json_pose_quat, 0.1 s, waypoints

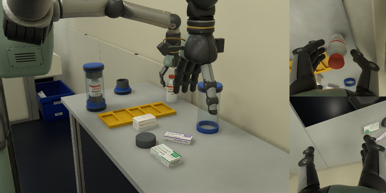R 443 -506 326, 0 0 -100, 0 100 0, 126, tips 0 -75 145, 23 74 147, 0 74 147, -23 74 147. L 695 285 101, -1 0 -100, 96 -29 -1, 69, tips 0 44 145, 23 -42 146, 0 -42 146, -23 -42 146. Base. Camera 129 -1132 574, 27 90 -34, 96 -29 -1
{"right": {"position": [0.443, -0.506, 0.326], "rotation": [0.001, 0.000, -1.000, -0.001], "gripper": 0.126, "thumb": [0.000, -0.075, 0.145], "index": [0.023, 0.074, 0.147], "middle": [0.000, 0.074, 0.147], "ring": [-0.023, 0.074, 0.147]}, "left": {"position": [0.695, 0.285, 0.101], "rotation": [0.003, -0.802, -0.598, 0.001], "gripper": 0.069, "thumb": [0.000, 0.044, 0.145], "index": [0.023, -0.042, 0.146], "middle": [0.000, -0.042, 0.146], "ring": [-0.023, -0.042, 0.146]}, "base": [0.000, 0.000, 0.000]}

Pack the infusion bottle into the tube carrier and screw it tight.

{"right": {"position": [0.443, -0.506, 0.325]}, "left": {"position": [0.695, 0.285, 0.088], "rotation": [0.002, -0.805, -0.593, -0.001], "gripper": 0.051, "thumb": [0.000, 0.035, 0.145], "index": [0.023, -0.031, 0.146], "middle": [0.000, -0.032, 0.146], "ring": [-0.023, -0.032, 0.146]}}
